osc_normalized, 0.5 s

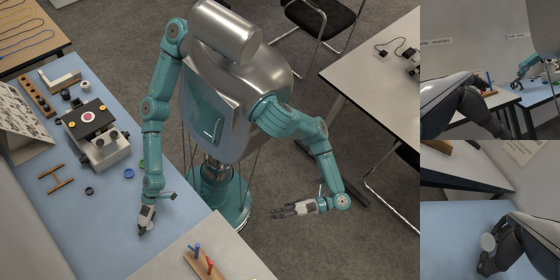R 462 86 2, -1 0 -100, 90 43 0, 27, tips 16 17 111, 17 75 107, 6 43 72. L 45 399 150, 46 -58 -67, -83 -1 -55, 96, tips 15 12 123, 21 -106 124, 4 -106 125. Base. Camera 665 602 1471, -38 -39 -84, -77 63 6

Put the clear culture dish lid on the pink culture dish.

[0.002, 0.006, -0.035, -0.004, -0.012, -0.001, 0.37, 0.001, 0.009, -0.017, -0.003, 0.008, 0.000, 0.000, 0.000, 0.000, 0.000, 0.000, 0.000, 0.000, 0.000, 0.000, -1.00, 0.000, 0.000, 0.000, 0.000, 0.000, 0.000, 0.000, 0.000, 0.000, 0.000, 0.000, 0.000]
